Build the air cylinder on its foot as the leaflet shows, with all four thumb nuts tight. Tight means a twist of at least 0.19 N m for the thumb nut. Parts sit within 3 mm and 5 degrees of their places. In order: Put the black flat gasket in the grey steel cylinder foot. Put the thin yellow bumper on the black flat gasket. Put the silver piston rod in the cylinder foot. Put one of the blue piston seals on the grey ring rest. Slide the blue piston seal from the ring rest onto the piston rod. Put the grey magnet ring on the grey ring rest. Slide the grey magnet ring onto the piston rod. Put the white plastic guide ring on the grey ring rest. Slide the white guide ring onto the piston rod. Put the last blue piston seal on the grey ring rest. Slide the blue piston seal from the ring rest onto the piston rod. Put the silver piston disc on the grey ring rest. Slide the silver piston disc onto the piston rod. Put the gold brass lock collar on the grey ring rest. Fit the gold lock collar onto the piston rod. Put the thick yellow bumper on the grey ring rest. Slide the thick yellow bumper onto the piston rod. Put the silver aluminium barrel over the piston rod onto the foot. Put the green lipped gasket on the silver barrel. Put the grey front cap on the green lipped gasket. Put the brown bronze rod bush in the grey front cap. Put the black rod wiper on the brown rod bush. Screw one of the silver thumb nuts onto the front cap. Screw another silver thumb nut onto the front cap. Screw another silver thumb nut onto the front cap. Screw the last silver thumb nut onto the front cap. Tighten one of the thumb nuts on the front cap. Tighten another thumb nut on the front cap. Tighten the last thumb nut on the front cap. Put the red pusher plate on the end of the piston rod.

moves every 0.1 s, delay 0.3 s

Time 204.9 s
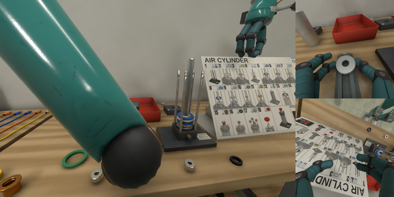C517 R577495343500600500415500447049t500466631i512533632m488533632e600437272 L483554327486547587598519506047t500532646i512461647m488473648e448465275 E491517

L500491500
L499487500
L499486499
L501484499
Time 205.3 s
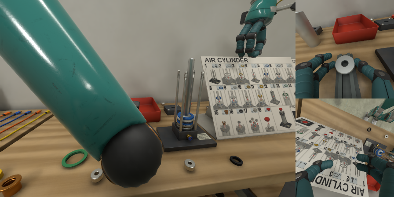C517 R577495343500600500415500447049t500466631i512533632m488533632e600437272 L483552327486547587598519506047t500530646i512461647m488472648e447463275 E491517

L503483499
L504481499e502483497
L505479499500499500500
L507477499
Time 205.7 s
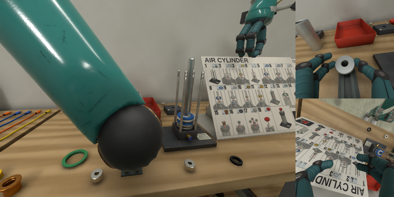C517 R577495343500600500415500447049t500466631i512533632m488533632e600437272 L483545327486547587598519506047t500530646i512461647m488472648e446458275 E491517

L507475499500499500500
L507473499500498500500
L508471498
L511469498500499500500
